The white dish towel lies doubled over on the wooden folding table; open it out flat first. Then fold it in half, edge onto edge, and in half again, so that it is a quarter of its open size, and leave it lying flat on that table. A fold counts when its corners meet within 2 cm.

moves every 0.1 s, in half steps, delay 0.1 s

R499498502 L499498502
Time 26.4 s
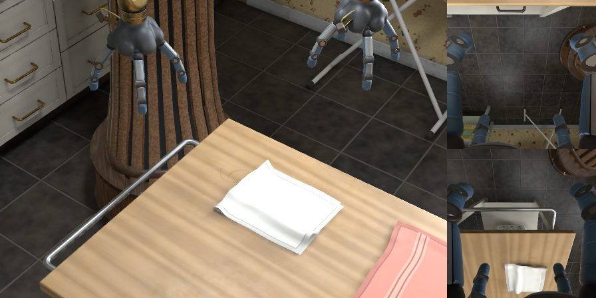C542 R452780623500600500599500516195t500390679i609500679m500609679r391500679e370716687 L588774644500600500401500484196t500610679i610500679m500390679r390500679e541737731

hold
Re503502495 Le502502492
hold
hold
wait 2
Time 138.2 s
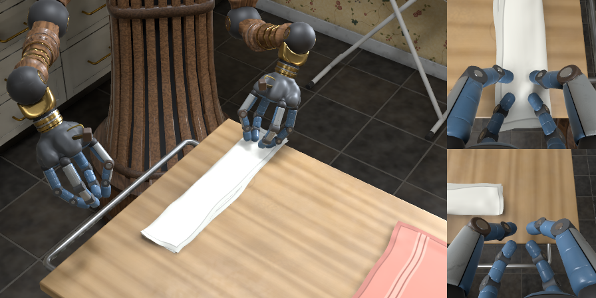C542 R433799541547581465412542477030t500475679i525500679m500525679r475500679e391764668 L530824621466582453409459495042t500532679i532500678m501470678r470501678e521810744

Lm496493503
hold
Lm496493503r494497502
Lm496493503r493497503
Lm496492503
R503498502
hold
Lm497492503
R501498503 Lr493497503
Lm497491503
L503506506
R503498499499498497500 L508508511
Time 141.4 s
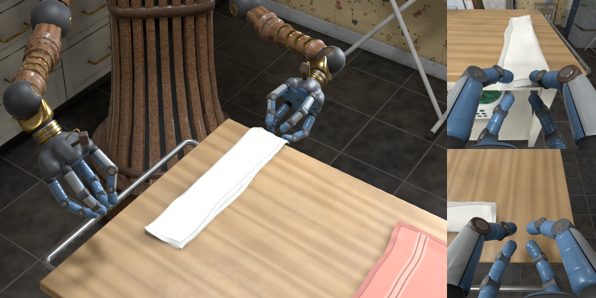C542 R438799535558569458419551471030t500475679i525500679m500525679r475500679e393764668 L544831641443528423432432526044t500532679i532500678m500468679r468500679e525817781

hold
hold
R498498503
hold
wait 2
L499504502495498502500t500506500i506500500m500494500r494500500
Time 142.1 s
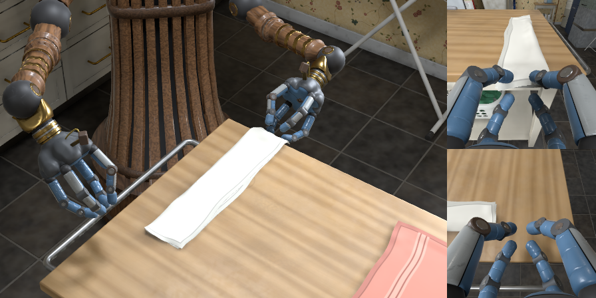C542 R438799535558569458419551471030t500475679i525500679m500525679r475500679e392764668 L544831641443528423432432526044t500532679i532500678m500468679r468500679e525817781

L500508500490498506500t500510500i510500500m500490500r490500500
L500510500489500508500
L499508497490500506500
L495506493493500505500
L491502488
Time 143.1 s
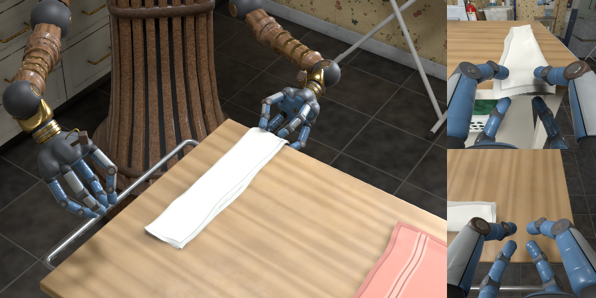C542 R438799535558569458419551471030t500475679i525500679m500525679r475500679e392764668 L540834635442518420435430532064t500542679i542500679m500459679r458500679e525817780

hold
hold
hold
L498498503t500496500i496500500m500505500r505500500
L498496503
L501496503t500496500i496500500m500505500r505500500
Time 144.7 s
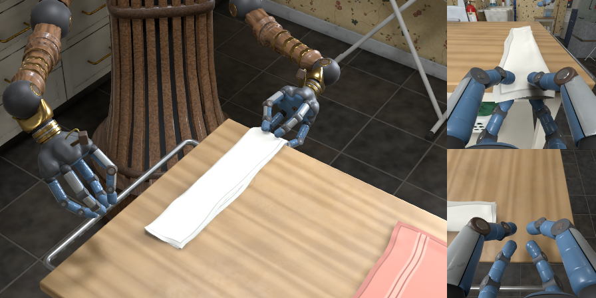C542 R438799535558569458419551471030t500475679i525500679m500525679r475500679e392764668 L540832635442518420435430531041t500527679i528500679m500466679r467500679e524817780

L500496504t500496500i495500500
L501496503t500496500i495500500
L501496503t500496500i495500500
L503496504t500495500i495500500
L503496504t500495500i495500500
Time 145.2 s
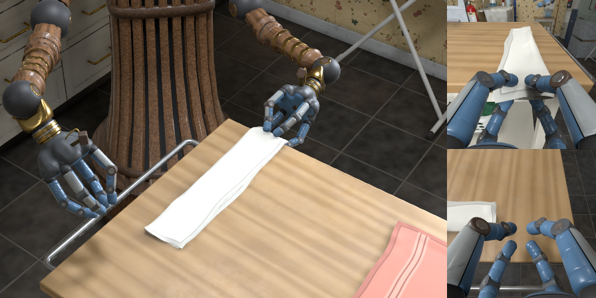C542 R438799535558569458419551471030t500475679i525500679m500525679r475500679e392764668 L540831636442518420435430531035t500520679i521500679m500466679r467500679e524817780

L501496503t500495500i494500500
L501496503t500495500i494500500
L500496504t500495500i494500499
L500496504t500495500i494500499
L501496503t500495500i494500500
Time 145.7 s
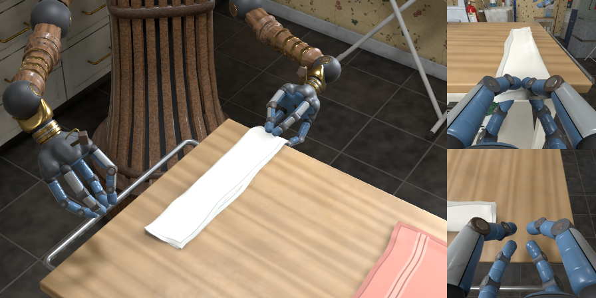C542 R438799535558569458419551471030t500475679i525500679m500525679r475500679e392764668 L541831636442518420435430531027t500513679i513500679m500466679r467500679e524817780

Lt500495500
Lt500494499i492501500
L499498502t500493499i491501500
Lt500492499i490502498
Lt500484492i476502487m500517493r517500493
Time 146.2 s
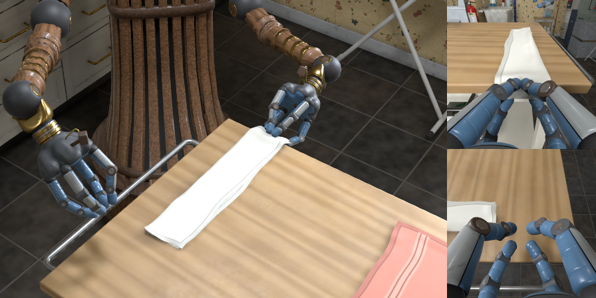C542 R438799535558569458419551471030t500475679i525500679m500525679r475500679e392764668 L541830636442518420435430531024t500509681i510498683m500466679r467500679e524817780

Lt500494498i492503497m500502500r502500500
Lt500494498m500502501r502500501
Li493506497m500499503r498500503
Lt500494498m500503501r502500501
Lm500505500r504500500
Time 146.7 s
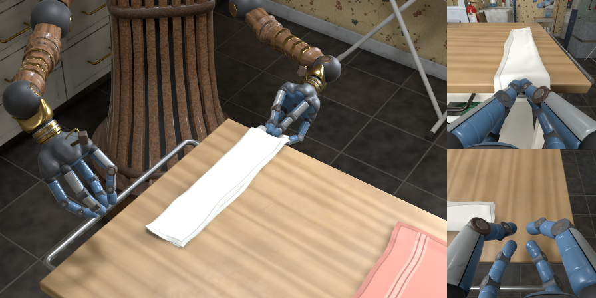C542 R438799535558569458419551471030t500475679i525500679m500525679r475500679e392764668 L541830636442518420435430531016t500507682i508495683m500471679r472500678e524817780

Lm500505500r505500500
Lm500505500
Lm500506500r505500500
Lm500506499r505500500
Li494505498m500507499r505500500
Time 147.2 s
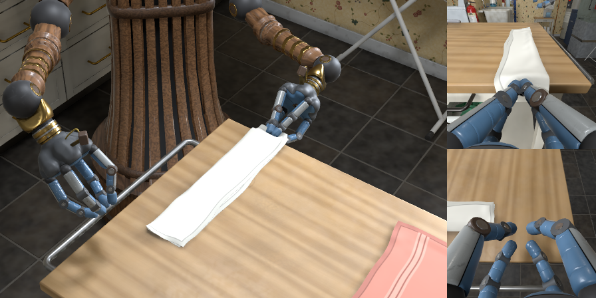C542 R438799535558569458419551471030t500475679i525500679m500525679r475500679e392764668 L541830636442518420435430531011t500507682i508495683m500477680r478500679e524817780

Lm500508499r506500500
Lm500503498r507500499
Lm500502498r508500499
Lt500493496i491504496m500506497r505500497
Lt500479489i471504484m500525487r523500486
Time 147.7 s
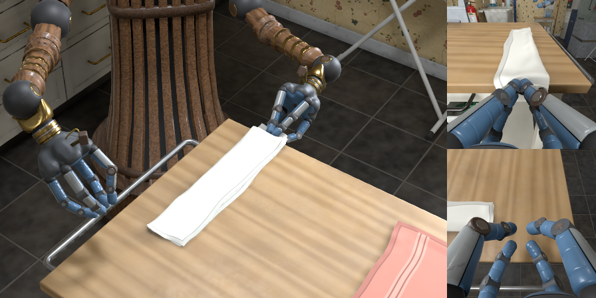C542 R438799535558569458419551471030t500475679i525500679m500525679r475500679e392764668 L541830636442518420435430531010t500507683i510496684m500478680r481500681e524817780

Lt500466479i454504467m500540473r538500472
L500496500t500459472i445504454m500548463r546500462
L501494498t500460472m501547463
L497484496
L493476492502498497500
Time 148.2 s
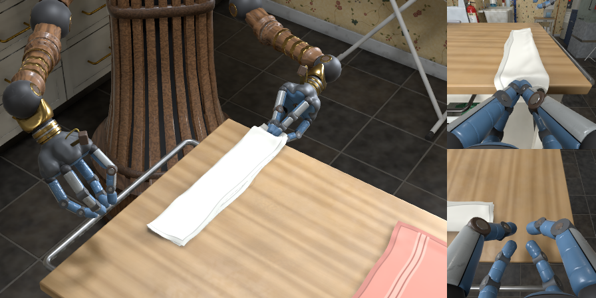C542 R438799535558569458419551471030t500475679i525500679m500525679r475500679e392764668 L541829636442518420435430531005t500505681i507495683m499481679r483499679e524817780

L489468487506498494500
L486464481510500494500
L479460472511502492500
L478456470512500491500
L478456470515500490500
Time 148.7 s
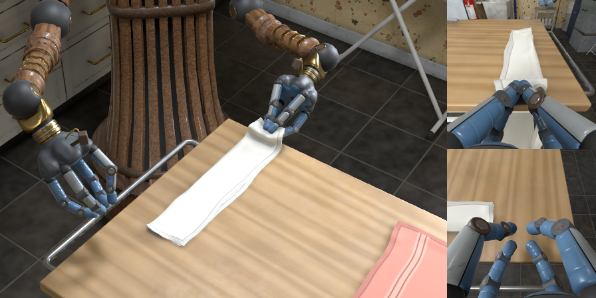C542 R438799535558569458419551471030t500475679i525500679m500525679r475500679e392764668 L537821630444527422431432526004t500505681i507495683m499481679r483499679e524817776

L480458470515500490500
L486474483508500493500
L496490495
hold
L501498503500500500500
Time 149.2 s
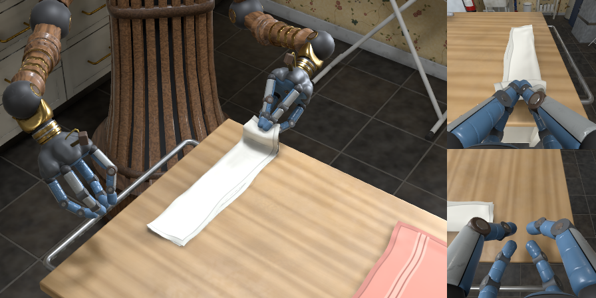C542 R438799535558569458419551471030t500475679i525500679m500525679r475500679e392765668 L533814625446537424427435520004t500505681i508495683m499481679r483499679e524816767

hold
L499498502
hold
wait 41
L482476479505500496500
L466452454510500494500
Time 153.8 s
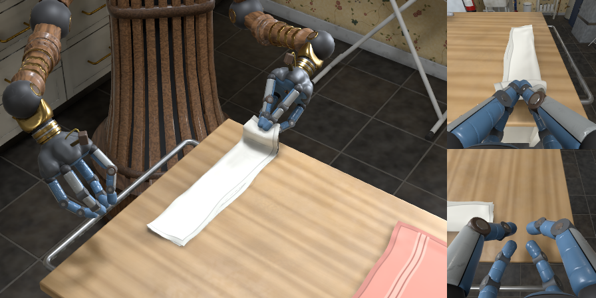C542 R438799535558569458419551471030t500475679i525500679m500525679r475500679e392765668 L533814625446538425427435520004t500505681i507495683m499481679r483498679e524816767

R499498502 L459444445511500492500
L461446446512500491500
L460444448512500491500
L460444448511500492500
L462446449511500492500
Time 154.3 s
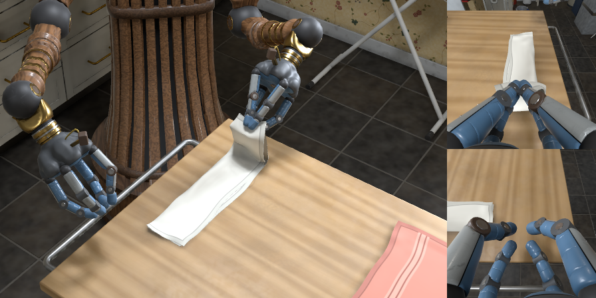C542 R438799535558569458419551471030t500475679i525500679m500525679r475500679e392764668 L522799609449549430422439513004t500505681i508495683m499481679r483499679e523812748

L462448449511500492500
L461458451511500492500
L463468452510500490500
L464482453509500491500
L466494454508500493500
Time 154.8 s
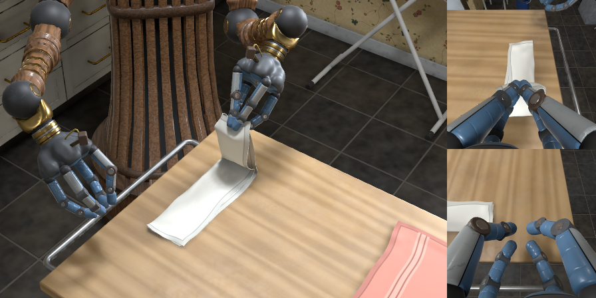C542 R437799535558569458419551471030t500475679i525500679m500525679r475500679e392765668 L512789596453559435418443508004t500505681i508495683m499481679r483499679e520803727

L467508457507500495500
L469520457507498495500
L472534459506498494500
L471542461506500494500
L470544463505500496500
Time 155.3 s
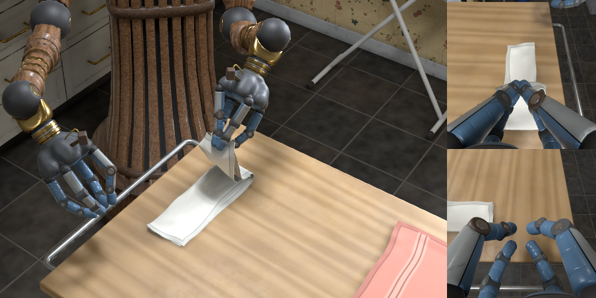C542 R437799535558569458419551471030t500475679i525500679m500525679r475500679e392765668 L502795582456567440415448503004t500505681i508495683m499481679r483499679e516796716

L471546461505498496500
L471546461506498494500
L471546461506500494500
L471546461505500496500
L473546462505498496500
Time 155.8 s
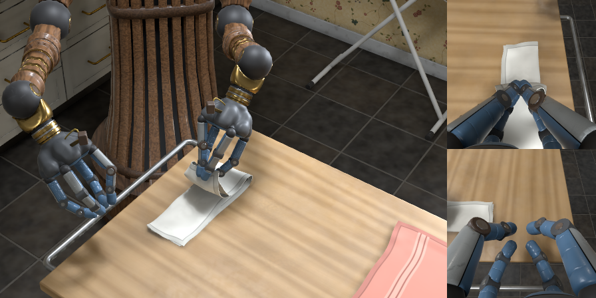C542 R437799535558569458419551471030t500475679i525500679m500525679r475500679e392765668 L493808570459573445413452500004t500505681i508495683m499481679r483499679e513790709

L472544464505498496500
L474540465505500496500
L478532470504500497500
L483524477
L486520481
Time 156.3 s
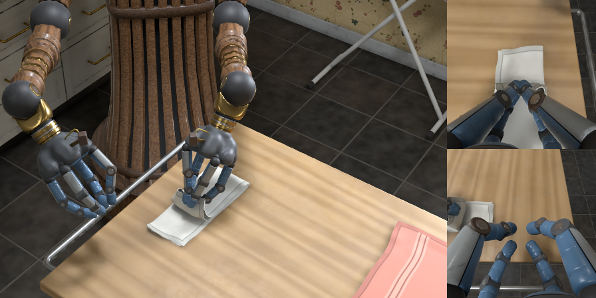C542 R437799535558569458419551471030t500475679i525500679m500525679r475500679e392765668 L485820560462577449411454498004t500505681i508495683m499481679r483499679e510782701

L487516482
L494508490
hold
hold
hold
hold
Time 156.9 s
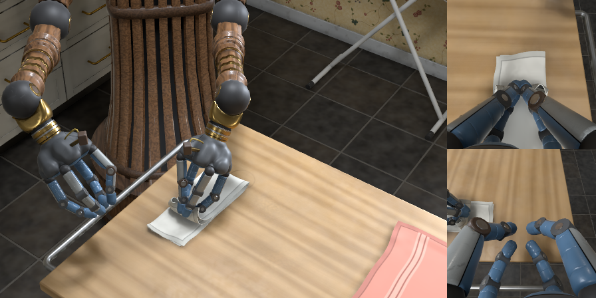C542 R437799535559569458419551471030t500475679i525500679m500525679r475500679e392765668 L483823556462577448411454498004t500505681i508495683m499482679r483499679e509778698

hold
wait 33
L497490496501500498500
L494478490
L492476489501500498500
L494484490
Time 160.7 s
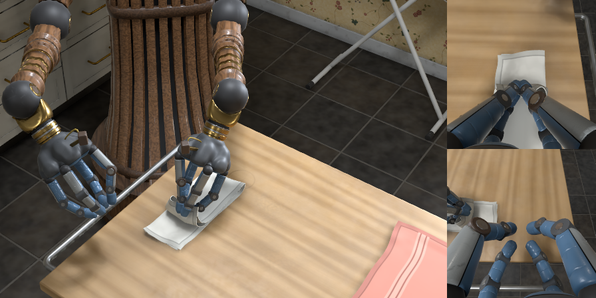C542 R437799535559569458419551471030t500475679i525500679m500525679r475500679e392765668 L482820554463577448411455497004t500505681i508495683m499482679r483498679e509776696

L494494490501500498500
L492504489
L492512489503500499500
L492512489
L497508496
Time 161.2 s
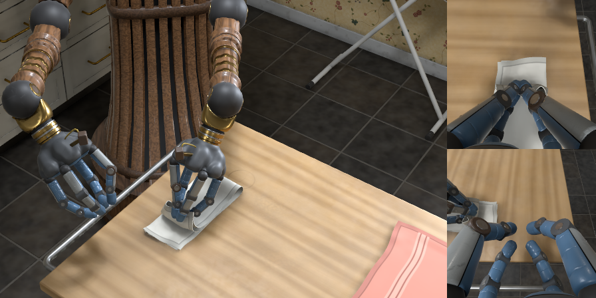C542 R437799535558569458419551471030t500475679i525500679m500525679r475500679e392765668 L479821550464579450410456497004t500505681i508495683m499482679r483498679e508770691

hold
L503498504
hold
hold
hold
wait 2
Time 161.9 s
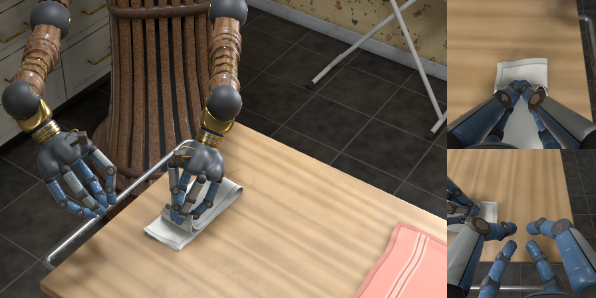C542 R437799535559569458419551471030t500475679i525500679m500525679r475500679e392765668 L479822550464579450410457496004t500505681i508495683m499482679r483498679e508769690

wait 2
L498496499
L495496497
L496494495
L496494495
hold
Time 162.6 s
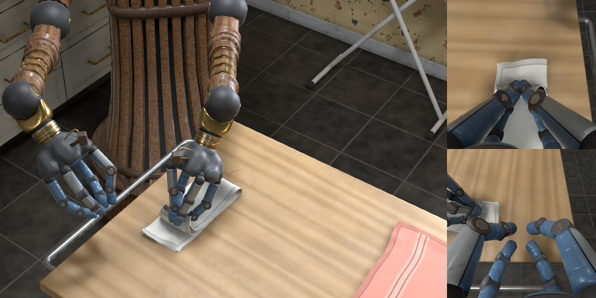C542 R437799535559569458419551471030t500475679i525500679m500525679r475500679e392765668 L478822548464579450410457496004t500505681i508495683m499482679r483498679e508767689

hold
hold
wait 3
L502496505
hold
hold
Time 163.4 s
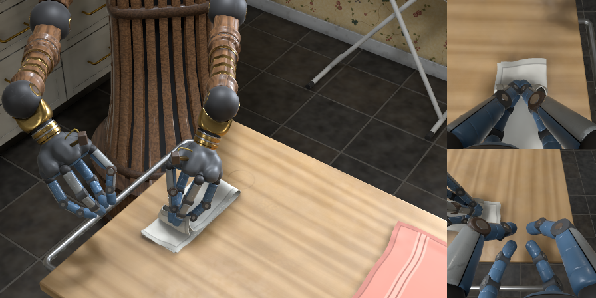C542 R437799535559569458419551471030t500475679i525500679m500525679r475500679e392765668 L478821548464579450410457496004t500505681i508495683m499482679r483498679e507766689

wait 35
L503496504t500464475i448504457m501544465r543502465
Lt500476484i466504476m501532477r531502477
L503494504t500502495i494504491m501509493r508502493
Lt500519498i517504496m501493499r491502499
L501494503t500521499i524503499m501491501r489500501
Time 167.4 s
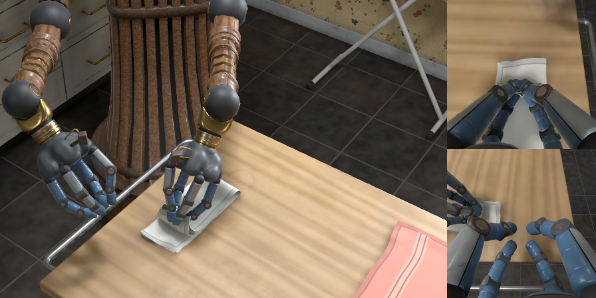C542 R437799535559569458419551471030t500475679i525500679m500525679r475500679e392765668 L478821548464579450410457496008t500509681i509498681m500482677r483501678e507766689

L498494499t500523500i522502497m501489502r488499502
L493492492t500508499i510501499m500494501r494499501
L489492487t500500498i500500499m500499500r499500500
L489492487t500496499
L489490487497498501500
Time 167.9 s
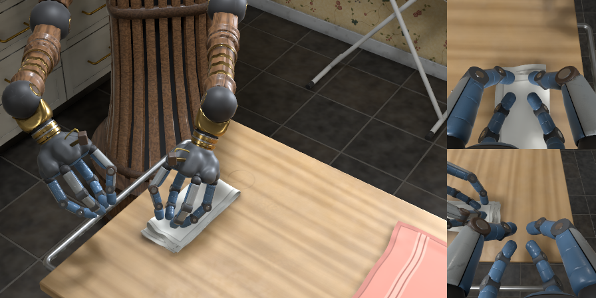C542 R437799535558569458419551471030t500475679i525500679m500525679r475500679e392765668 L476820545464579450410457497037t500529678i529500678m500472678r472500679e507762686

L489488487r501500500
L490486490499500502500
L494476494496500503500
L498468499496500503500
L499464502496500503500
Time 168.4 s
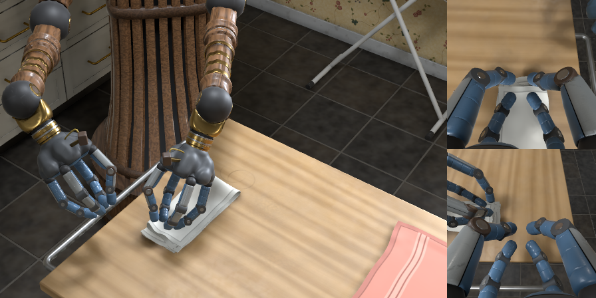C542 R437800535559569458419551471030t500475679i525500679m500525679r475500679e392765668 L473816541463577448411455497035t500527678i527500678m500473678r473500679e506755682

L501460503
L504460514497500501500
L510452524
L516448534
L521444541
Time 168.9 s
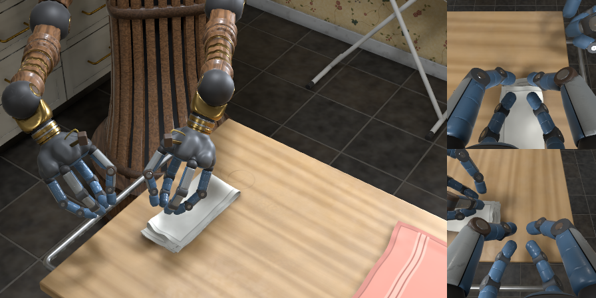C542 R437800535559569458419551471030t500475679i525500679m500525679r475500679e392765668 L473806543463576447411454498035t500527678i527500678m500473678r473500679e505761685

L522444542
L520448538
L512468523
L504490509
hold
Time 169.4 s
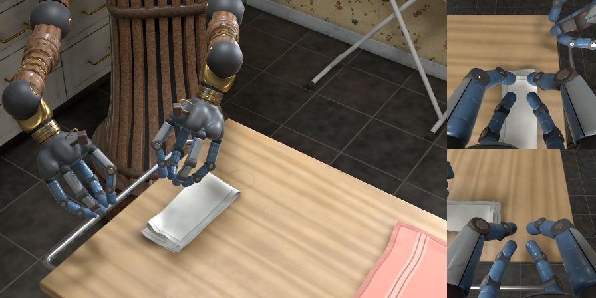C542 R437799535559569458419551471030t500475679i525500679m500525679r475500679e392765668 L478793552463576446411454498035t500527678i527500678m500473678r473500679e506769691

hold
R527500508502510501500t500497500i503500500m500503500r497500500 L522510526498500503500t500504500i504500500m500496500r496500500
R553502511504520505500t500491500i509500500m500509500r492500500 L541524550495500504500t500509500i509500500m500490500r490500500
R566504514505524507500t500486500i514500500m500514500r486500500 L549530559494502506500t500514500i514500500m500485500r485500500
R563500510504524505500t500484500i517500500m500517500r483500500 L549528557494502506500t500514501i514500501m500486501r485500501
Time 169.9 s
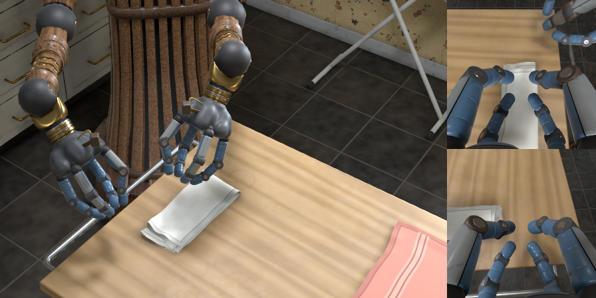C542 R444800535553572454416550480041t500469679i530500679m500530679r470500679e396768670 L483796558461574445412453499047t500533678i533500678m500467678r467500678e507775695

R560506511504524505500t500484500i517500500m500518500r482500500 L547532556495500504500
R559506510506524506500i512500500 L544532557495500504500t500504500r495500500
R560506511506522506500 L544530557495502504500
R562504512503522506500e538492498 L545530555495502504500
R562506512504524505500 L544530552495500504500
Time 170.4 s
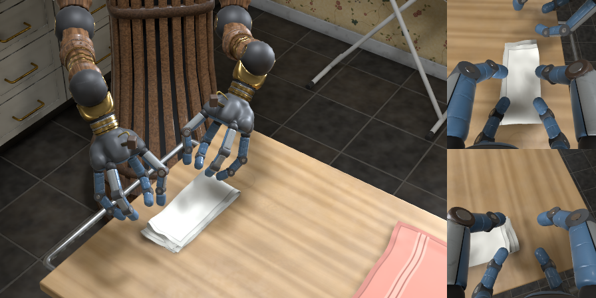C542 R461802537538577448411546503079t500451679i549500679m500550679r450500679e406771673 L496805573457569442414449502069t500545679i544500679m500456679r455500679e512791710

R558510511504524505500 L537528548495500504500
R557518513504526505500 L521526528
R554524514504528505500 L507524508
R550530514505530503500 L498522499
R545530514505528503500 L495522497
